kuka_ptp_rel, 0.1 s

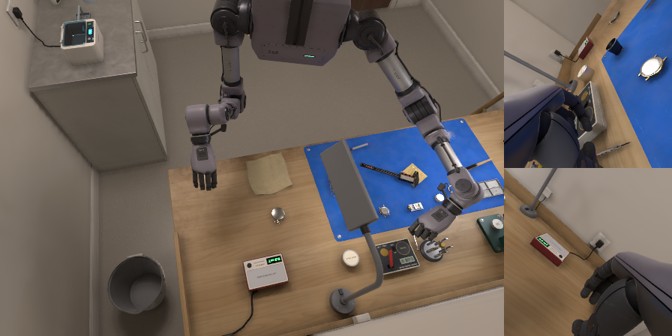R joints 6 -3 131 10 -87 -19, 484 -225 171, 26 0 -97, 91 34 24, 30, tips 15 24 124, 22 69 125, 5 69 125, -13 70 122, -33 71 109. L joints 20 46 64 89 -69 -93, 532 530 42, 37 0 -93, -46 87 -18, 5, tips 15 -32 109, 22 -61 110, 5 -43 74, -11 -40 66, -27 -37 59. Torso joints 520. Base. Camera 965 -44 1178, -48 -4 -88, -13 99 2

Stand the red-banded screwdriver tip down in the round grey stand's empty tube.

R: GRIP(30.3)
L: PTP_REL {A1 0.20, A2 -0.21, A3 -0.65, A4 -0.09, A5 -0.02, A6 -0.54}
L: GRIP(5.0)
